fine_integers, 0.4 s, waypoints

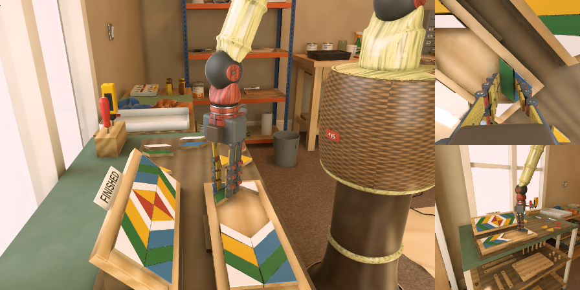R 585 92 60, 0 0 -100, 52 -85 0, 32. Base. Camera 837 759 445, -31 -88 -37, -94 34 -1
58486,9224,6009,30219,8552,-51,3228,0,0,0

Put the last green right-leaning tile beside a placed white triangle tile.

62076,-5282,7963,31143,4174,-72,3628,7,14,2
